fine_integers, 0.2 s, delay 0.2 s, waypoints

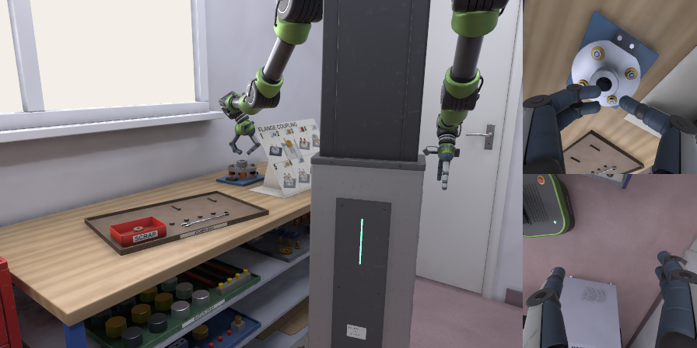R 600 -221 45, 0 0 -100, 100 0 0, 126, tips 0 -75 146, 12 74 147, -12 74 147. L 519 595 122, -2 5 -100, 15 -99 -5, 22, tips 0 21 130, 12 -19 131, -12 -19 131. Base. Camera -1059 -91 436, 91 35 -23, 36 -93 -1
60039,-22056,4507,-22208,-22207,40,12610,0,-7487,14558,1152,7363,14674,-1151,7363,14674,51901,59549,12151,-30828,-2353,312,2249,0,2053,12963,1152,-1941,13077,-1152,-1870,13053,0,0,0

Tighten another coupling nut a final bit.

60050,-22052,4452,-22211,-22206,25,12610,0,-7483,14560,1151,7361,14675,-1152,7361,14675,50415,59028,12006,-30885,-5642,189,2275,0,2047,12970,1152,-1993,13062,-1152,-1828,13077,5,-4,-1
